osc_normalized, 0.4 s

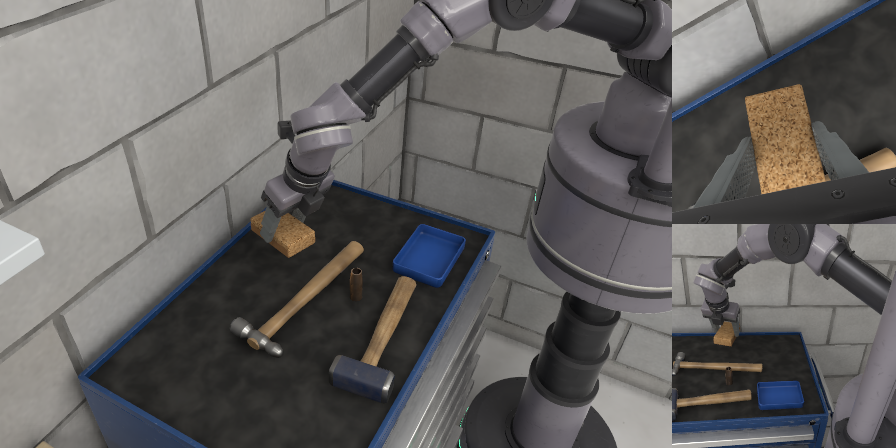R 533 398 1075, 40 -12 -91, -30 -95 0, 61. Camera 45 1058 1718, 39 -68 -62, -87 -50 0

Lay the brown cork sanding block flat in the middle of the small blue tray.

[-0.031, -0.026, 0.028, 0.000, 0.000, 0.000, 0.07]
